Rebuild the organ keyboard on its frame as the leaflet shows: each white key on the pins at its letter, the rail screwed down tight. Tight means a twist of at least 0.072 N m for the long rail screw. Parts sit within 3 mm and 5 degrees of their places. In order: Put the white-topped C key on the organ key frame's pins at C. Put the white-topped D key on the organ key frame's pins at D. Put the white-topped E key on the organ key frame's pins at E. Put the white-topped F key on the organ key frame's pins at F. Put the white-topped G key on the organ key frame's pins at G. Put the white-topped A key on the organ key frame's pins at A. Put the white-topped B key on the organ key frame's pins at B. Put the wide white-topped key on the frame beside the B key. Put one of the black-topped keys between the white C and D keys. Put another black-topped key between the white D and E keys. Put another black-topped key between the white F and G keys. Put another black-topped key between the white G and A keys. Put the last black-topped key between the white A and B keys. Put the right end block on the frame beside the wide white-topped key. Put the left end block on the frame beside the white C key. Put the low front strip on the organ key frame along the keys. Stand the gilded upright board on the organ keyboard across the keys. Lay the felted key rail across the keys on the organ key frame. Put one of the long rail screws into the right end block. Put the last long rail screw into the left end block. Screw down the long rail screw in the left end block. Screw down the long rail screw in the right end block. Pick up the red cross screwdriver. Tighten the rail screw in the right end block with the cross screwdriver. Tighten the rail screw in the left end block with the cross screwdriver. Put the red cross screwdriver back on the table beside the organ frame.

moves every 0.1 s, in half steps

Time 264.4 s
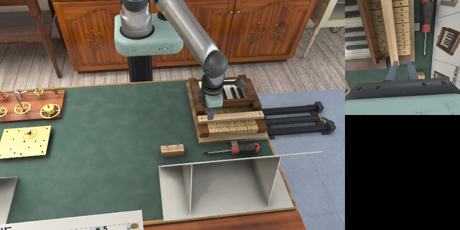C550 R538696414505600501512500401022e481598475

R408504447499500504500
R408504447
R411504446499500504500
R409502445499502504500
R417510451499502504500
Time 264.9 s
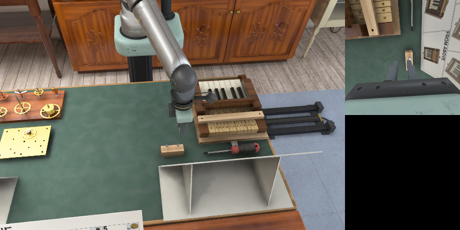C550 R513696399502600500512500401022e471602471

R436530463499500504500
R459542475
R480540486
R493528495
R500514500
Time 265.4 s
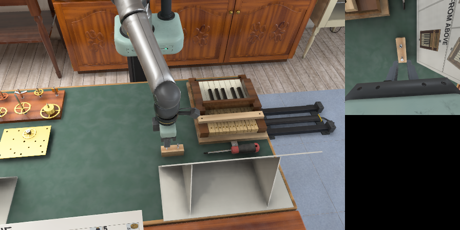C550 R502705392500600500512500401022e468609466

R500504500
hold
hold
R502510501
R502522501
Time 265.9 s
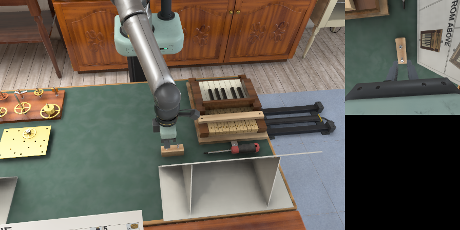C550 R502707392500600500512500401022e468609466

R502526501
R502524501
R502514501
hold
hold
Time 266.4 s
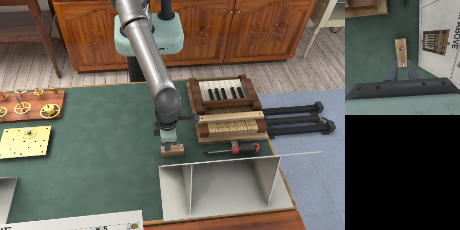C550 R503711393500600500511500401022e468611465

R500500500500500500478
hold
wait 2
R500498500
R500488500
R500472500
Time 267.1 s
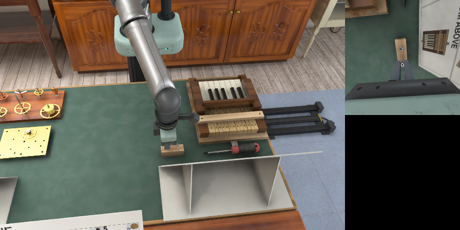C550 R503710393500600500511500401008e468611465

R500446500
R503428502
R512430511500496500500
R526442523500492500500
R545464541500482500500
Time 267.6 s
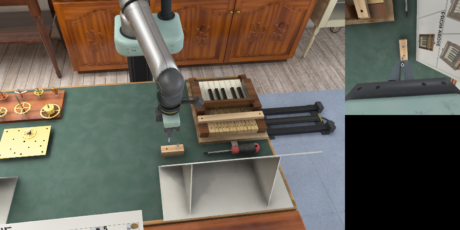C550 R505694395500600500514500401009e468602471

R562484555502472501500
R572496561502470501500
R576500566500468500500
R577498568500468500500
R572500564501470498500
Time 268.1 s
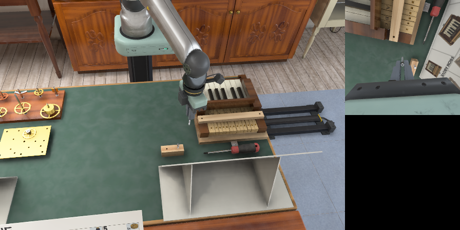C550 R525692413500600500542500409008e475595477

R560502553501474498500
R543506539500480500500e511498502
R526512523
R510520510
R503514502
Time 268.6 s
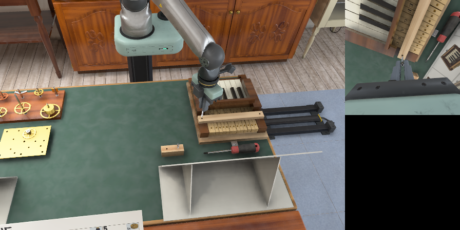C550 R535694422500600500555500416008e478594478

hold
R500500500500498500500
hold
hold
hold
R497500501
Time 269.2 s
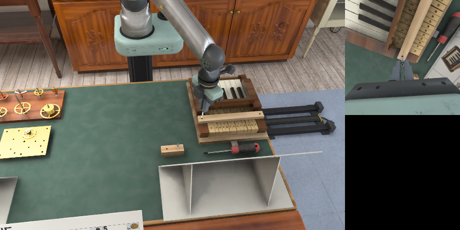C550 R535695422500600500556500417008e478594478

hold
hold
hold
R500502500
R500506500
R500510500
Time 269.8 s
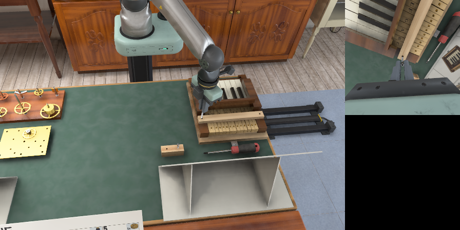C550 R535696422500600500556500417008e478594478

R500512500
R500512500
R500500500
hold
hold
hold
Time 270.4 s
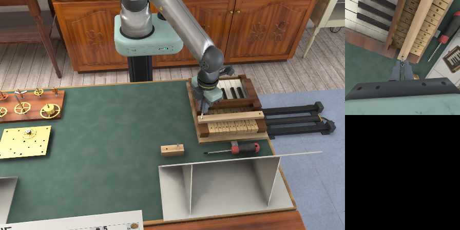C550 R535697422500600500556500417008e478595477

hold
hold
R500496500
R500494500
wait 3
R502502501
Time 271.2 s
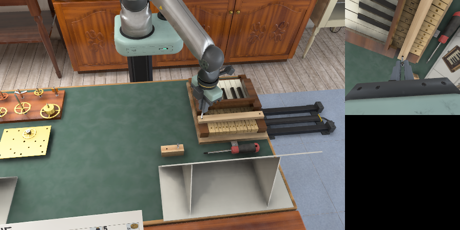C550 R535696422500600500556500417008e478594478

R500508500
R500510500
R500510500
R500512500
R500512500
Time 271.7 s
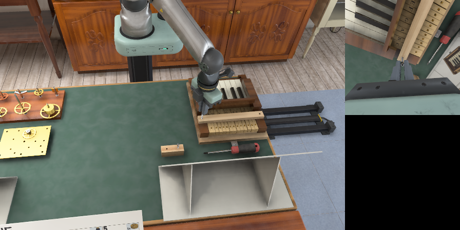C550 R535699422500600500556500417008e478595477

R500512500
R500512500
R500512500
R500510500
R500510500
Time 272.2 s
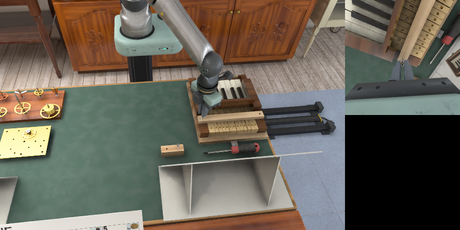C550 R535702422500600500556500417008e479597476

R500512500
R500512500
R500510500
R500510500
R500512500
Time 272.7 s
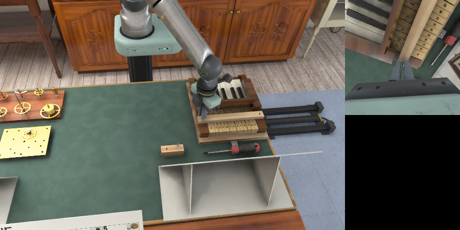C550 R535705422500600500556500417008e479598475

R500512500
R500510500
R500510500
R500510500
hold
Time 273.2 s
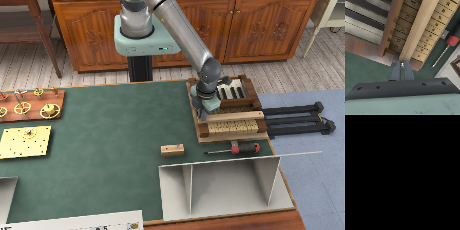C550 R535708422500600500556500417008e480599474

R500500500500500500500
hold
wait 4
R500500500500500500515
R500500500500500500508
hold
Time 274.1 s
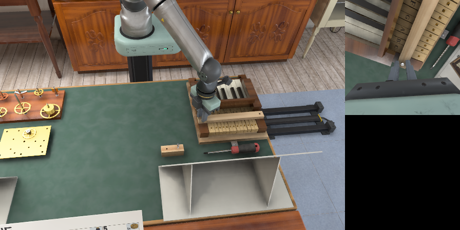C550 R535708422500600500556500417016e480599474

hold
R500496500
R500486500
R499474497
R494458491
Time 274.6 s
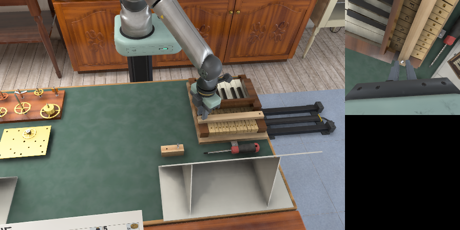C550 R535703422500600500556500417016e479598475

R487452484500504500506
R476464474500514500500
R467482463502522501500
R456494448502528501500
R449500436500532500500
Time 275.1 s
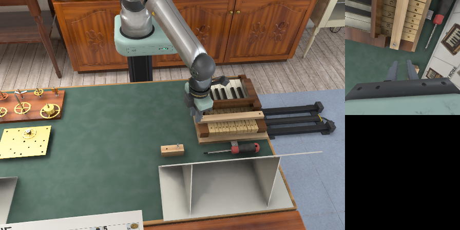C550 R526696411500600501539501408022e476597475

R445500431500532500500
R446502437500532500500
R456504448499532502500
R466512457499526502500
R475530466498516499500
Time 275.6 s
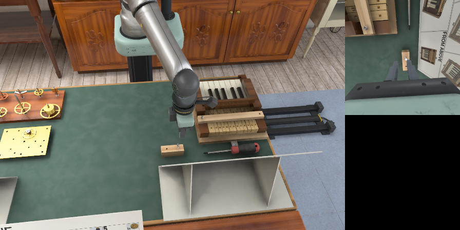C550 R514699396500600500513500401022e474605469

R480542476
R489536488
R496524495
R500512500
hold
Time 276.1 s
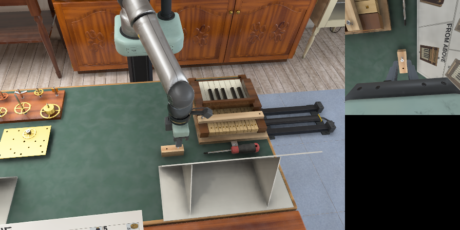C550 R512706394500600500511500401022e473610466

R500500500
hold
R500504500
R502512501
R502522501
R502526501
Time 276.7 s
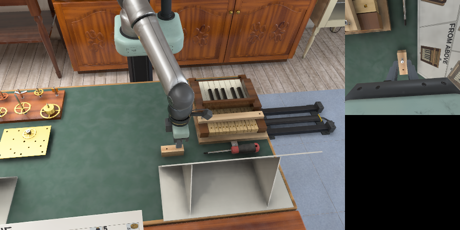C550 R512708394500600500511500401022e473611465

R501522503
R502512501
R500504500
hold
R500500500500500500478
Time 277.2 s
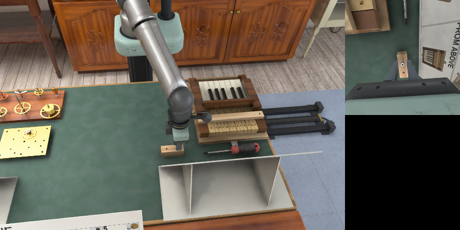C550 R512712394500600500511500401022e474612465

hold
hold
hold
R500496500
R500486500
R500470500
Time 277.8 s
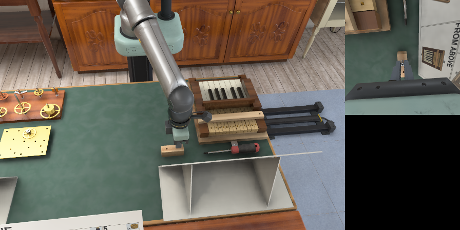C550 R512710394500600500512500401008e474612465

R500446500
R503428502
R517428507
R534444514502494501500
R555468523502484501500
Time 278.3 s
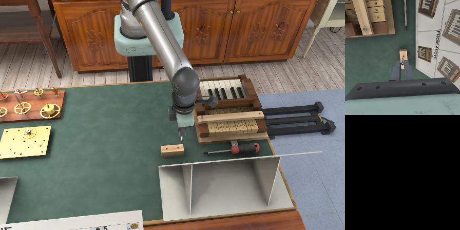C550 R516694395500600500513500401008e475604470

R572486530500476500500
R583498535500472500500
R588500538500474500500
R592500539500474500500
R592500539500474500500
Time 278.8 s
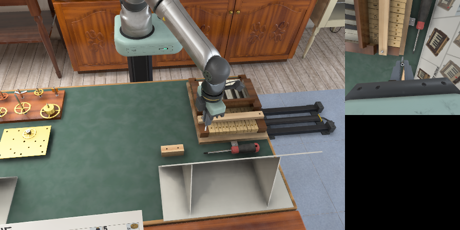C550 R539692406500600500537500407008e485604472

R592502539500474500500
R592500539500474500500
R592498539498474499500
R592500539501474498500
R591500538500474500500
